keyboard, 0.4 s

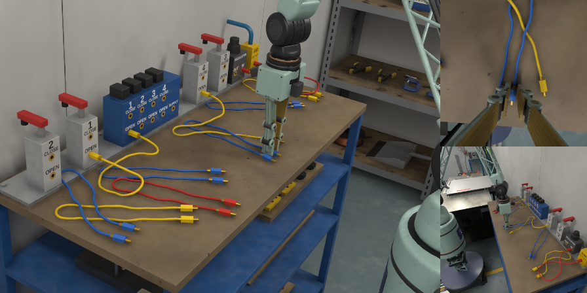R 210 797 1470, -1 100 0, 57 0 82, 15. Base. Camera 823, 4 48 87, 100 -9 0

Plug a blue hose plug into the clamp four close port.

> a4 r29 w8 q10 x15
